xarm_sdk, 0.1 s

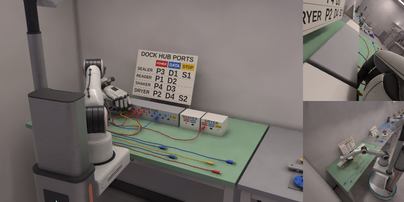R 667 165 31, -1 -23 -97, -23 -95 23, 0, tips 23 55 153, 26 80 156, 9 64 89, -15 61 79, -31 59 72. Base. Camera -1066 -736 831, 87 36 -35, 38 -93 -1
arm.set_servo_cartesian([667.2, 164.9, 31.2, 166.7, -2.3, -13.1])
arm.set_gripper_position(0)
arm.move_thumb(22.9, 55.1, 152.9)
arm.move_index(25.9, 80.4, 155.6)
arm.move_middle(9.5, 63.8, 89.1)
arm.move_ring(-14.7, 60.8, 79.5)
arm.move_little(-31.1, 59.3, 71.8)
base.move(0.0, 0.0, 0.0)

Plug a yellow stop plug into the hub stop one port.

arm.set_servo_cartesian([675.2, 164.5, 30.3, 167.1, -2.4, -14.6])
arm.move_thumb(27.5, 76.8, 140.9)
arm.move_index(30.0, 59.5, 143.2)
arm.move_middle(9.5, 63.2, 89.4)
arm.move_ring(-15.0, 61.3, 79.2)
arm.move_little(-30.2, 58.9, 72.2)
base.move(0.1, 0.0, 0.0)
